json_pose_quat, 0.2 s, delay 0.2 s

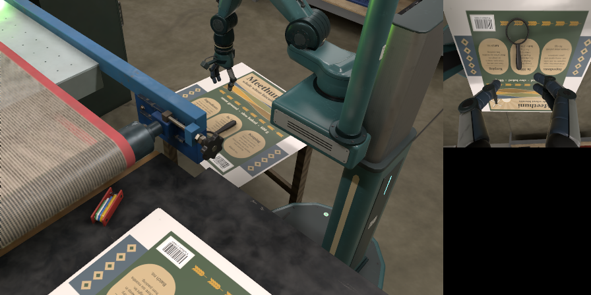R 462 41 834, -1 1 -100, 100 -7 -1, 50, tips 0 -33 122, 10 32 123, -10 32 123. Camera -382 937 1701, 50 -53 -69, -72 -69 1
{"arm": {"position": [0.462, 0.041, 0.834], "rotation": [0.005, -0.732, -0.681, 0.001], "gripper": 0.050, "thumb": [0.000, -0.033, 0.122], "index": [0.010, 0.032, 0.123], "middle": [-0.010, 0.032, 0.123]}}

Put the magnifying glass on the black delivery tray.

{"arm": {"position": [0.464, 0.041, 0.824], "rotation": [0.002, -0.732, -0.681, -0.001], "thumb": [0.000, -0.032, 0.122]}}
